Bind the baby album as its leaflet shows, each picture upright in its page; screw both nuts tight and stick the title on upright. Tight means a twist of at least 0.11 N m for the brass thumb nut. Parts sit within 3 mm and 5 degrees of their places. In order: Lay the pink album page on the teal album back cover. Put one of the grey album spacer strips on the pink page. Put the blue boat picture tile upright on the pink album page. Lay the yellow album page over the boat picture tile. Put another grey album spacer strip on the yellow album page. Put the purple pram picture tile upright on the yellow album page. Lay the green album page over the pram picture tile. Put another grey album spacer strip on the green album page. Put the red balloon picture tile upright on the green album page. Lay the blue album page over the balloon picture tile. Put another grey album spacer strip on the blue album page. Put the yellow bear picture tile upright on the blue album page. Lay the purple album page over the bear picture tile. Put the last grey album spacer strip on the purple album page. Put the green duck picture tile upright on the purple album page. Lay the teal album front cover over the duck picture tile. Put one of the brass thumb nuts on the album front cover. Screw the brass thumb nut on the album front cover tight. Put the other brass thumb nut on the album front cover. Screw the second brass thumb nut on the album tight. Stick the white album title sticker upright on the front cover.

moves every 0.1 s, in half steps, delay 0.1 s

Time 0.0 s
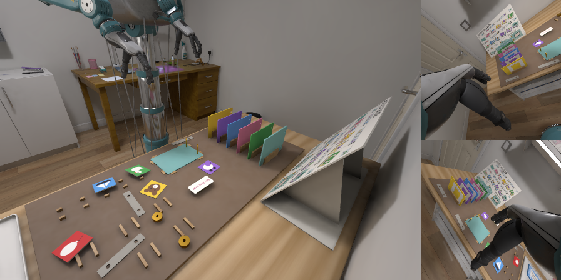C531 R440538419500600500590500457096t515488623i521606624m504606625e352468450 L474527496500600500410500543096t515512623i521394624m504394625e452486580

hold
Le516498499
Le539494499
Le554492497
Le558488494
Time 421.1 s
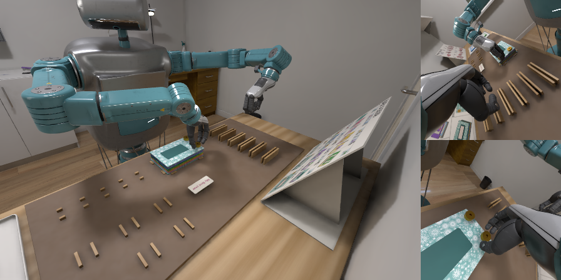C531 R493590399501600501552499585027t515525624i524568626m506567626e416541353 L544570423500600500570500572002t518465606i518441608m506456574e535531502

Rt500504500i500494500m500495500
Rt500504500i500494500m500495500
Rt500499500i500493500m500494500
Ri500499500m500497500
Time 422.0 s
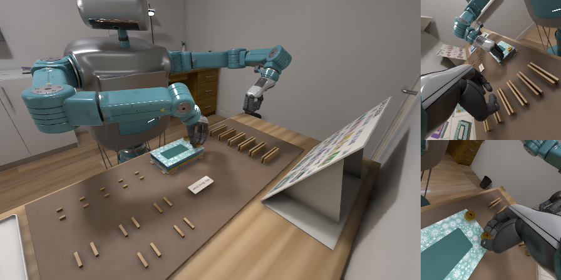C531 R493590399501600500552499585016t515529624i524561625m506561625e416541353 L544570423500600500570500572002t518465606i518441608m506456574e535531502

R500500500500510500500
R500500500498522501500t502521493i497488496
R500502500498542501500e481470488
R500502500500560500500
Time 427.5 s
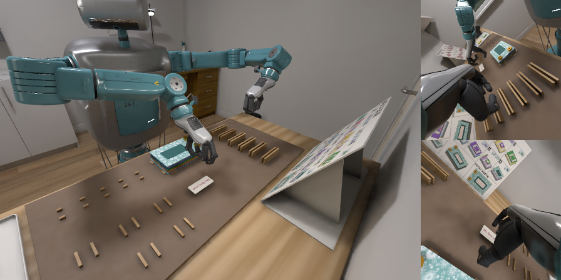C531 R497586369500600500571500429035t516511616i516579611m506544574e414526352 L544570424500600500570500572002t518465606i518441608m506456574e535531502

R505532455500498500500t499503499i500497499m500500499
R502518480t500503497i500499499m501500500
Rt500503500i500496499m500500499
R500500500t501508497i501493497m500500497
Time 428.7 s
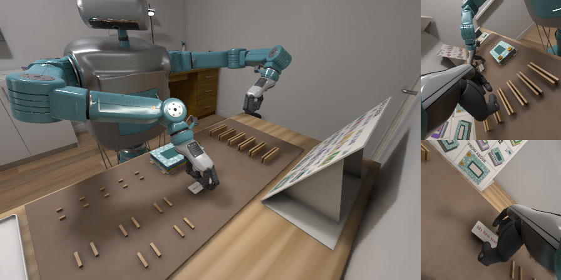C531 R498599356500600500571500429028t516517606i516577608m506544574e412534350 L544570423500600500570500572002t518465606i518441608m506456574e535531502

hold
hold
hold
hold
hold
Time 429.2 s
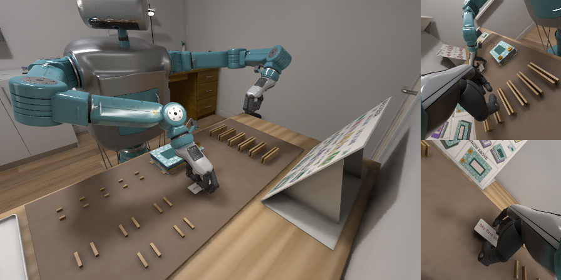C531 R498601356500600500571500429028t516517606i516577608m506544574e412536350 L544570423500600500570500572002t518465606i518441608m506456574e535531502

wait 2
Rt500503500i500497500
Rt501505500i501495500
hold
Ri501495500
Rt500502500i500495500
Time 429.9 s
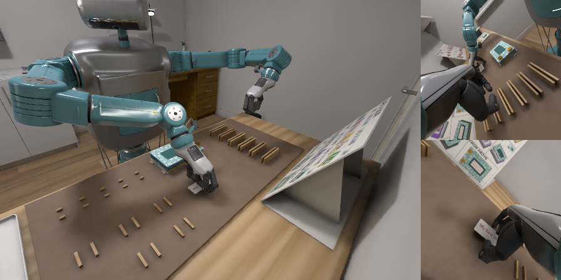C531 R498601356500600500571500429022t517522606i517573608m506544574e412536350 L544570423500600500570500572002t518465606i518441608m506456574e535531502

Ri500495500
Rt499496500i500495500
Rt500499500i500499500
Rt500501499i500498499m500500499
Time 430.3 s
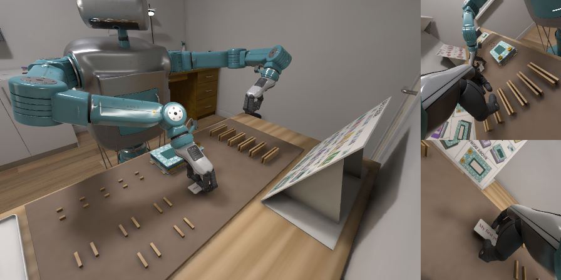C531 R498601356501600500571499429019t516521606i517568608m506544574e412536350 L544570423500600500570500572002t518465606i518441608m506456574e535531502

Rt500504499i500498498m500500497
Rt500504499i500496499
Rm500500497
Rm500500497
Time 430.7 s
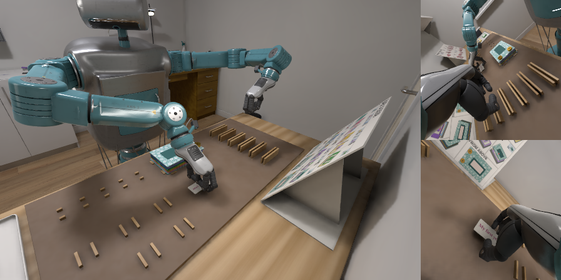C531 R498601356500600500571500429017t517524606i517568607m506544571e412536350 L544570423500600500570500572002t518465606i518441608m506456574e535531502

Ri501496499m500500497
Rm500500497
hold
R498500501
R498494501
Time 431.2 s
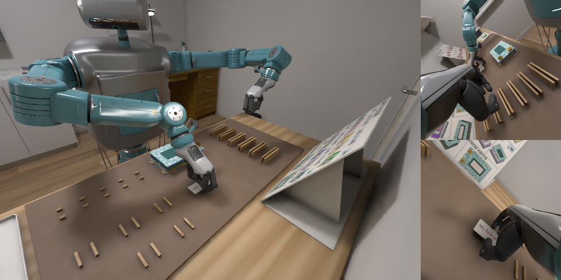C531 R498601356500600500571500429015t517525605i517568608m506544568e412536350 L544570423500600500570500572002t518465606i518441608m506456574e535531502

R499488503
R500482500t500503500i500497499
R502480499t501504500i500497500m500500499
R502476499t501504499i500497499m500501498e500480500
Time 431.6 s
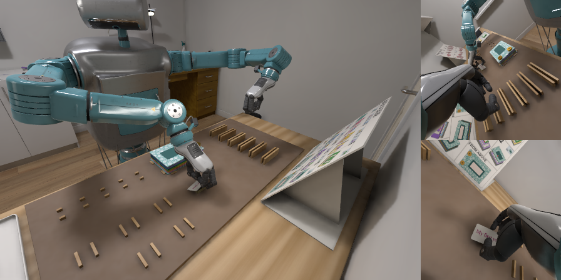C531 R498599356500600500571500429013t517526605i518564606m506544567e412535350 L544570424500600500570500572002t518465606i518441608m506456574e535531502

R500474500t501505499i501496499m500501498
R500482500t501504499i501496499m500501498
Rt500504500m500500498
Rt500503500i500497500m500500498
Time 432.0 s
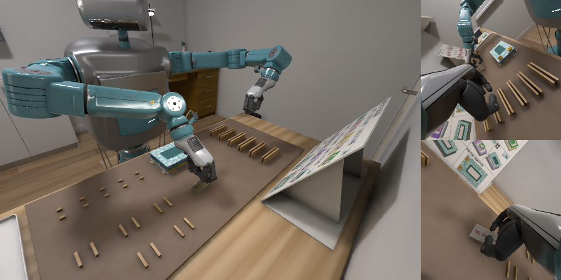C531 R498594356501600500571499429005t518531605i519560605m506545565e412531350 L544570423500600500570500572002t518465606i518441608m506456574e535531502

Rt500503500i500497500
Rt500503499i500497500
Rt500503499i500497500
Rt500503500i500497500
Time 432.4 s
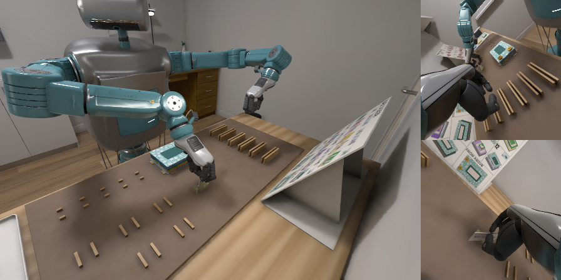C531 R498594356500600500571500429000t518535605i519556605m506545563e412531350 L544570424500600500570500572002t518465606i518441608m506456574e535531502

hold
R500510500t500500501i500499501
R500526500m500500501
R500532500501498502500t500500501m500500502
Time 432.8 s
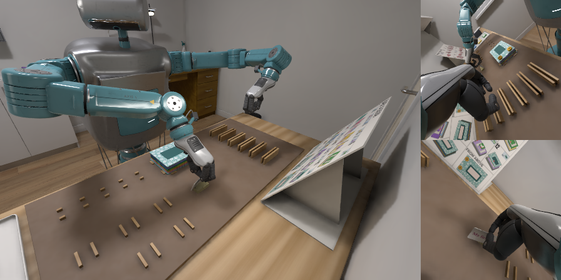C531 R498595356500600500571500429000t518538605i519553606m506545563e412532350 L544570424500600500570500572002t518465606i518441608m506456574e535531502

R502524499t500501500i500499500
R502514499
Rt500502499i500498499
Rt500503499i500496498m500500499
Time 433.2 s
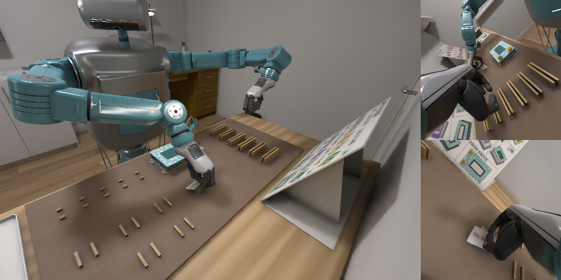C531 R498600356500600500571500430000t518538605i519554607m506545565e412535350 L544570423500600500570500572002t518465606i518441608m506456574e535531502

hold
Ri501496499m500500498
hold
Rt500497502i500502499m500500501
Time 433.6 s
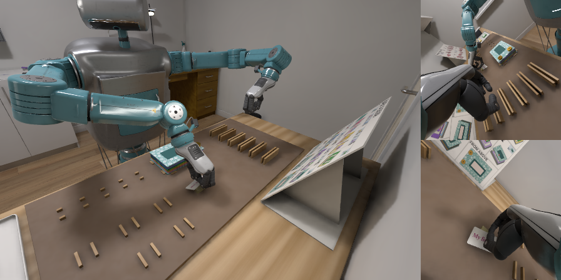C531 R498600356500600500571500430000t518540604i519553607m506545564e412535350 L544570423500600500570500572002t518465606i518441608m506456574e535531502

Rt498487504i498514501m500499506
Rt498478503i497522500m500498508
Rt498480502m500500506
Rt499488501i498515500m500500506
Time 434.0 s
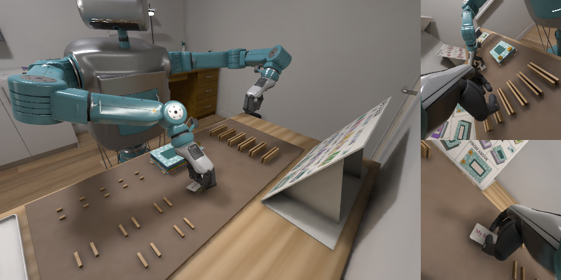C531 R498600356500600500571500430009t516529607i518564608m506543568e412535350 L544570423500600500570500572002t518465606i518441608m506456574e535531502

Rt499494500
hold
hold
Rt501499500
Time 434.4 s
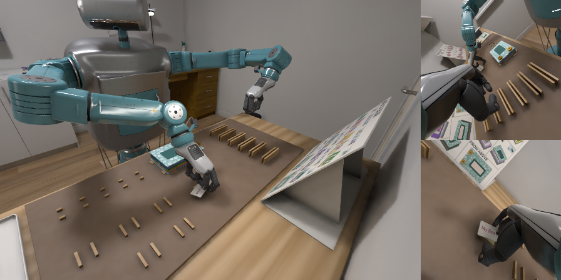C531 R498600356500600500571500430029t515517608i516578608m506543574e412535350 L544570423500600500570500572002t518465606i518441608m506456574e535531502

hold
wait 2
R500494500
R500486500
R500474500
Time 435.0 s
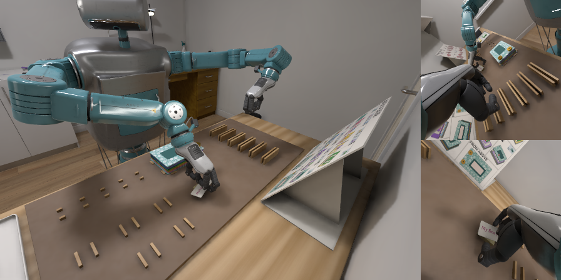C531 R498600356500600500571500430030t516516608i516579608m506543574e412535350 L544570423500600500570500572002t518465606i518441608m506456574e535531502

R500464500
R500462500
R500466500e497474502
R500478500e498484501
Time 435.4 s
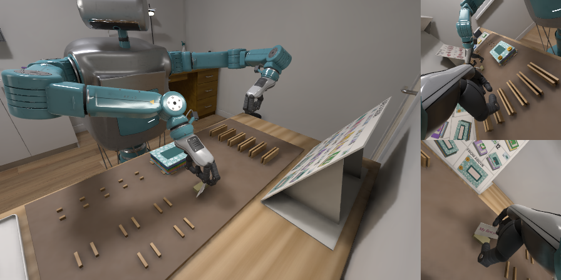C531 R498594356500600500571500430030t516516608i516579608m506543574e412531350 L544570423500600500570500572002t518465606i518441608m506456574e535531502

Ri500500499e501492502
R500500500
hold
hold
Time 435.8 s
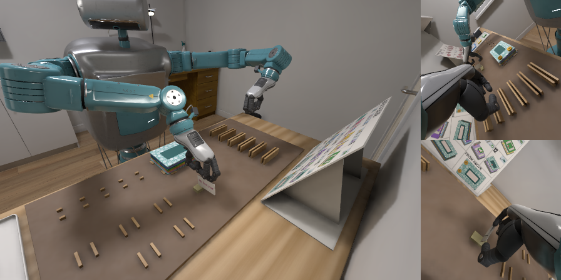C531 R498590356500600500571500430030t516516608i516578607m506543574e411529350 L544570423500600500570500572002t518465606i518441608m506456574e535531502

hold
hold
hold
R511500510
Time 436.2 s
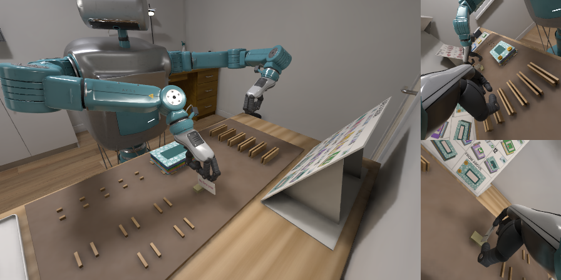C531 R498590356500600500571500430030t516516608i516579607m506543574e411529350 L544570423500600500570500572002t518465606i518441608m506456574e535531502

R520498521
R526498526
R526498526
R524502523
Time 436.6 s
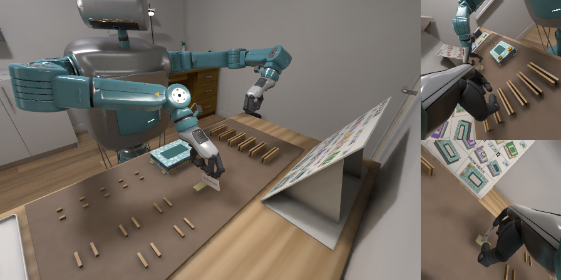C531 R501590359500600500571500430030t516516608i516579607m506543574e415529353 L544570424500600500570500572002t518465606i518441608m506456574e535531502

R520506521
R517514515
R512518511
R510520508
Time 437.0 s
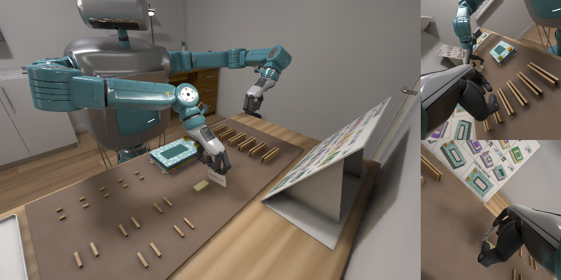C531 R505591363500600500571501430030t516516608i516579607m506543574e420530356 L544570424500600500570500572002t518465606i518441608m506456574e535531502

R511518507
R513516506
R515514505
R514510508
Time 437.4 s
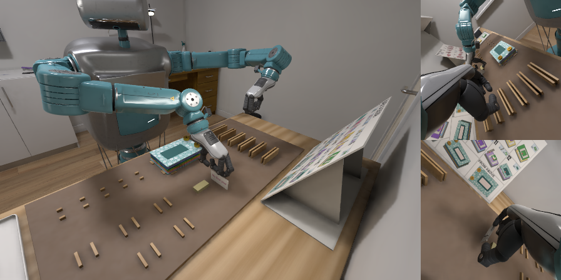C531 R508595365500600500571501430030t516516608i516579607m506543574e423533358 L544570423500600500570500572002t518465606i518441608m506456574e535531502

R515508512
R512506516
R513506518
R512508516
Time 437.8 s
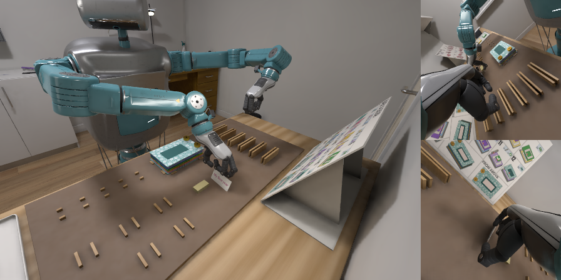C531 R511597368500600500571501430030t516516608i516579607m506543574e426535360 L544570423500600500570500572002t518465606i518441608m506456574e535531502

R511510517
R510512515e512502511
R510514512e512502511
R508516509
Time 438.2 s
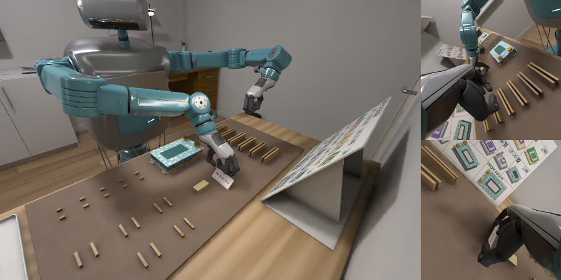C531 R514599371500600500571500430030t516516608i516579607m506543574e429536363 L544570423500600500570500572002t518465606i518441608m506456574e535531502

R504518507
R503516505
R503514505
R502510503
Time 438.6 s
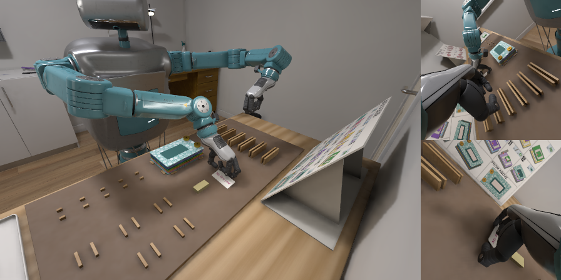C531 R515602373500600500571500430030t516516608i516579607m506543574e430538364 L544570423500600500570500572002t518465606i518441608m506456574e535531502

hold
hold
R507500503t500500499
R511498507
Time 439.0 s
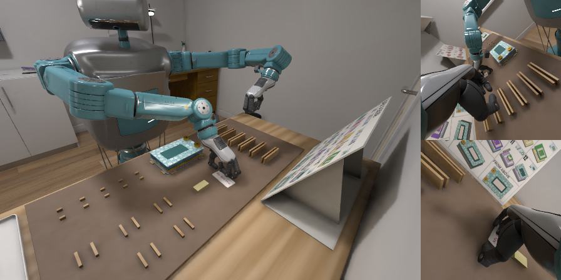C531 R515604374500600500571500430030t516516608i516579607m506543574e431538365 L544570424500600500570500572002t518465606i518441608m506456574e535531502

R514494510
R511486510
R506476506
R504470502
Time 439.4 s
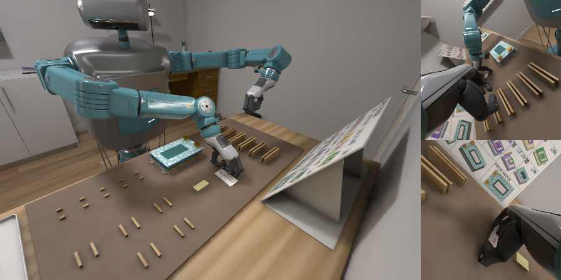C531 R518602375500600500571500430030t516516607i516579607m506543574e433538367 L544570424500600500570500572002t518465606i518441608m506456574e535531502

R501480502
R501492502
hold
R500500500
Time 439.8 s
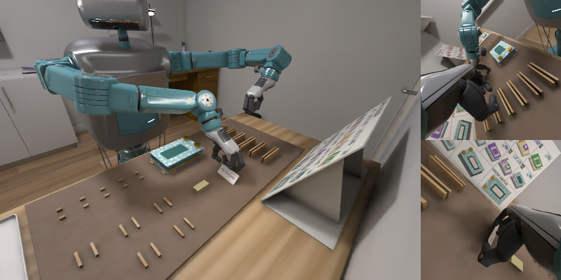C531 R518598376500600500571500430030t516516607i516579607m506543574e433536367 L544570423500600500570500572002t518465606i518441608m506456574e535531502

hold
hold
hold
hold
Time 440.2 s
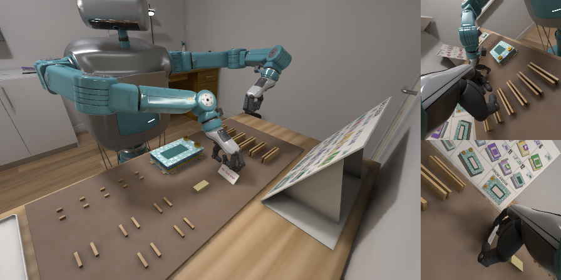C531 R518598376500600500571500430030t516516607i516579607m506543574e433536367 L544570423500600500570500572002t518465606i518441608m506456574e535531502

R498500501
R498500504
R495502508
R492502510500498500500
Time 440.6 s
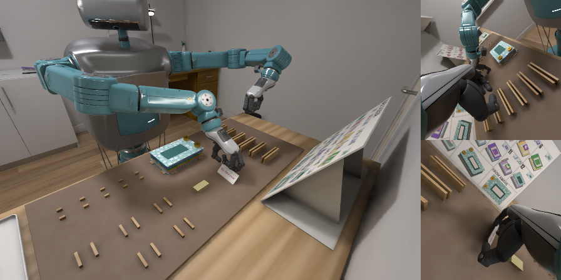C531 R518598376500600500571500430030t516516607i516579607m506543574e433536367 L544570423500600500570500572002t518465606i518441608m506456574e535531502

R489506512500488500500e488494489
R489506512500476500500e485494483
R489508512500470500500e480498479
R488508510500468500500
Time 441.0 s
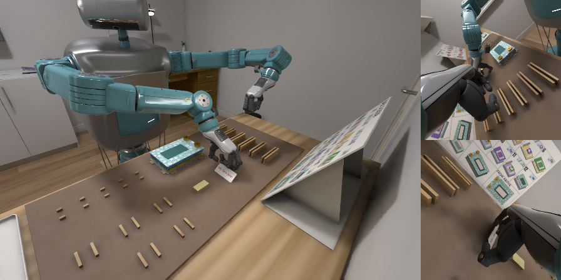C531 R516599379500600500577500436030t516516607i516579607m506543574e431536365 L544570424500600500570500572002t518465606i518441608m506456574e535531502

R489508509500468500500
R493508507502468499500
R497508502502466499500
R500508500500466500500
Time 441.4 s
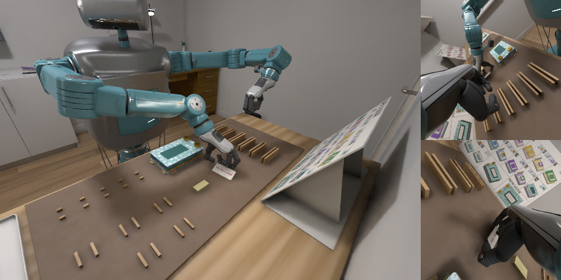C531 R514601380500600500590500456030t516516607i516579607m506543574e426536361 L544570424500600500570500572002t518465606i518441608m506456574e535531502

R502508496500468500500
R501506494500468500500
R500502493500468500500e489500490
R500500493500468500500
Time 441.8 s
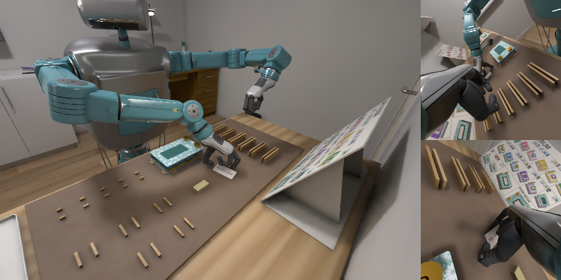C531 R514603380500600500598500480030t516516607i516579607m506543574e424538358 L544570424500600500570500572002t518465606i518441608m506456574e535531502

R502500492500466500500
R501500490502466499500
R499500491502468499500
R499502491500468500500
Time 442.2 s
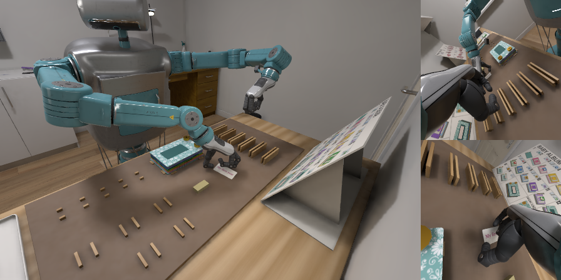C531 R514602378501600500600499505030t516516607i516579607m506543574e422539356 L544570424500600500570500572002t518465606i518441608m506456574e535531502

R502502492500466500500
R504500491500466500500
R502500492498466501500
R503500493498466501500
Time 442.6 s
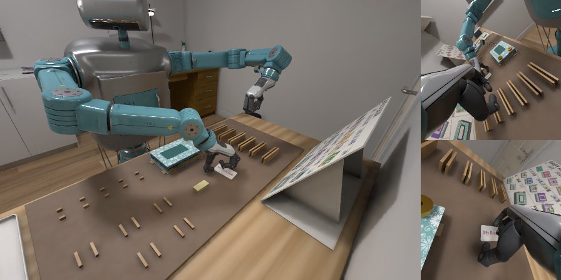C531 R514603376501600501596499529030t516516607i516579607m506543574e422544357 L544570423500600500570500572002t518465606i518441608m506456574e535531502

R505500492500468500500
R505502492500468500500
R505500492500466500500
R505500492500468500500
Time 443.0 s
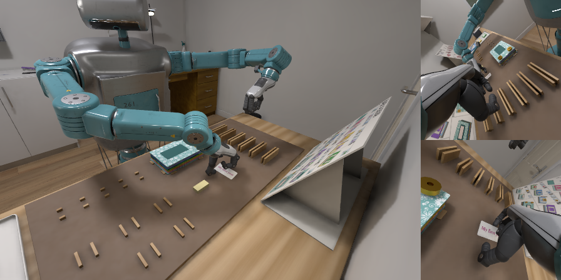C531 R515603375500600500586500551030t516516607i516579607m506543574e425548360 L544570423500600500570500572002t518465606i518441608m506456574e535531502

R504500495500480500500
hold
hold
hold
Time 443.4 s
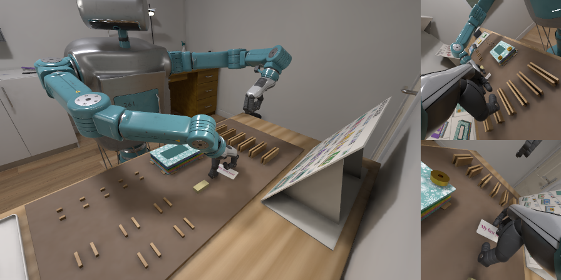C531 R516603374500600501577499564030t516516607i516579607m506543574e429549364 L544570424500600500570500572002t518465606i518441608m506456574e535531502

hold
hold
R499502498498496501500
R501504497500488500500
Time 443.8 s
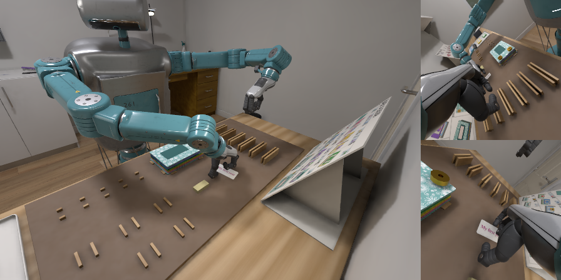C531 R516603374500600500577500564030t516516607i516579607m506543574e429549364 L544570423500600500570500572002t518465606i518441608m506456574e535531502

R503506498500482500500
R502508496500480500500
R502506496500484500500
R501504497500488500500
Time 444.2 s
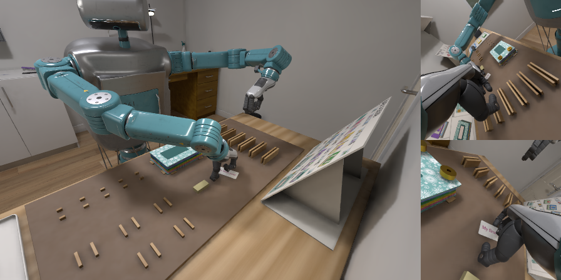C531 R516604373500600501568500573030t516516607i516579607m506543574e433550369 L544570424500600500570500572002t518465606i518441608m506456574e535531502

Rt499499500
hold
R502504499
hold
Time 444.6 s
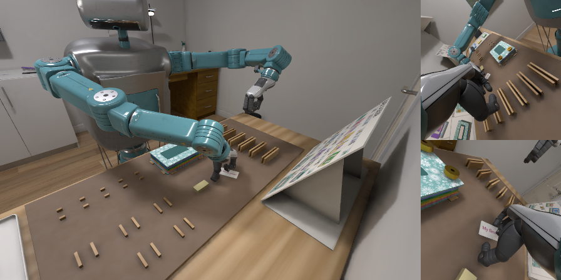C531 R516604373500600500565500576030t516516607i516579607m506543574e436549373 L544570424500600500570500572002t518465606i518441608m506456574e535531502

hold
Rt500502500i500497501
Rt500505500i500495501
hold
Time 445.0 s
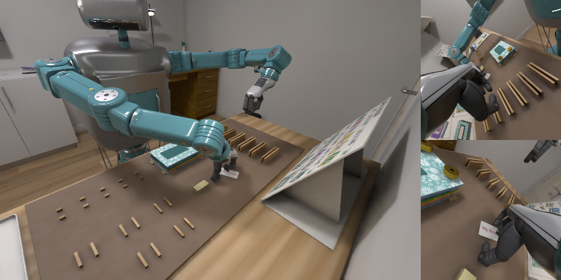C531 R516604373500600500565500576029t516516607i516577607m506543574e437549373 L544570424500600500570500572002t518465606i518441608m506456574e535531502

Rt501505500i501495500
Ri501495500
Ri501495500
R499504498t500502499i500495500
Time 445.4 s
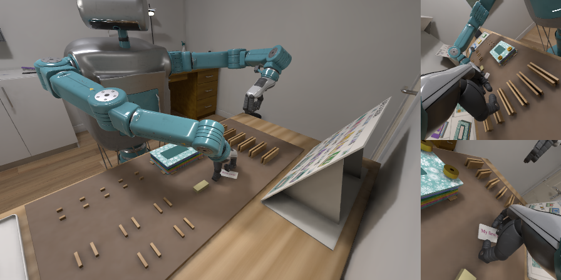C531 R516604373500600500565500576021t517522607i517571607m506543574e437549374 L544570424500600500570500572002t518465606i518441608m506456574e535531502

Ri500495500
Rt500498500i500499500
Rt500501500i500498499m500500499
Rm500500497
Rt500503499i500496499
Rm500500497
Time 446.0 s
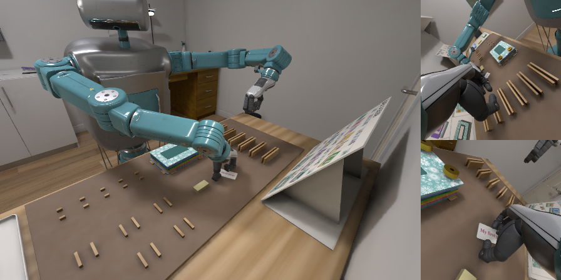C531 R516604373500600501565500576019t516522606i517569607m506543572e437549374 L544570424500600500570500572002t518465606i518441608m506456574e535531502

Rm500500497
Ri501495499m500500497
hold
R499498498
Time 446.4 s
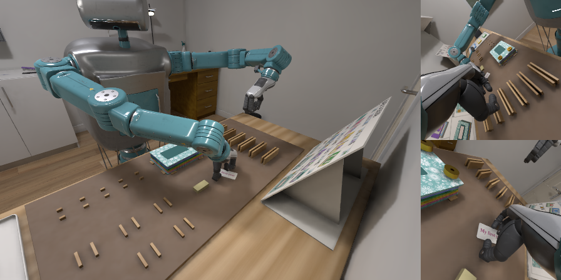C531 R516604373500600500565500576018t516523606i517569607m506543569e437549374 L544570424500600500570500572002t518465606i518441608m506456574e535531502

R499492498
R499486498
R500484500
R500480500
